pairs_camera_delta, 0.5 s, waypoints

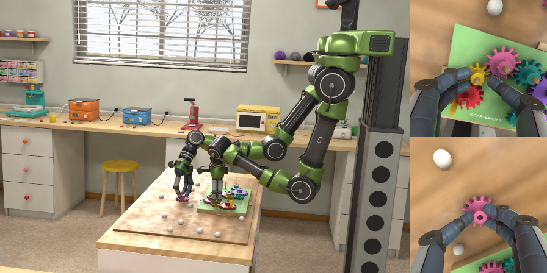R -97 243 1989, -5 98 19, 58 -13 80, 14, tips 0 -16 146, 12 15 147, -12 15 147. L 44 247 1889, -4 98 20, -3 -20 98, 23, tips 0 20 145, 12 -20 147, -12 -20 146. Base. Camera 1434, 4 -98 -20

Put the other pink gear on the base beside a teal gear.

R: position x=+64 y=-39 z=+34 rotation rx=+0.2 ry=+2.9 rz=+0.6 grip=-14 thumb thumb_x=+0 thumb_y=+7 thumb_z=-3 index index_x=+0 index_y=-2 index_z=-1 middle middle_x=+0 middle_y=-6 middle_z=-2 | L: position x=-38 y=-27 z=-63 rotation rx=+0.2 ry=-7.7 rz=-1.7 grip=+5 thumb thumb_x=+0 thumb_y=+2 thumb_z=+0 index index_x=+0 index_y=-2 index_z=+0 middle middle_x=+0 middle_y=-2 middle_z=+0 | base forward=+0 left=+0 turn_left=+0.0
